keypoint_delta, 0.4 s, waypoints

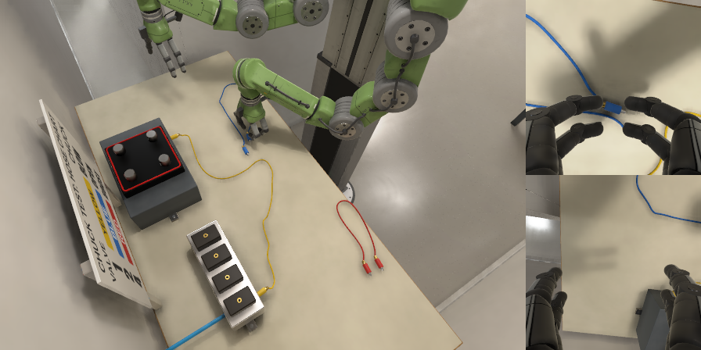R -311 709 860, 0 100 0, 65 0 -76, 126, tips 18 -74 147, 18 74 147, -18 74 147, -18 -74 147. L -27 857 683, 0 100 1, 60 0 -80, 23, tips 18 20 131, 18 -20 130, -18 -20 131, -18 20 131. Base. Camera 895, 1 86 51, 100 -1 0

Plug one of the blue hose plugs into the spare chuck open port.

R500500500501500500501500500 L488499480508499515492500482t500500501i500500500m500500500r500500500 B500500500
